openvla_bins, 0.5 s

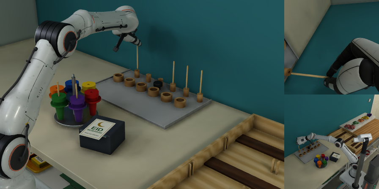R -26 -235 1827, 53 34 78, -66 -41 63, 0, tips 21 55 177, 23 78 178, 9 63 95, -14 58 85, -30 58 77. Base. Camera 779, 0 -90 -44

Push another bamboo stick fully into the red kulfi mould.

127 122 121 125 129 130 0 128 128 128 128 128 128 128 128 128 127 129 127 128 128 128 128 128 128
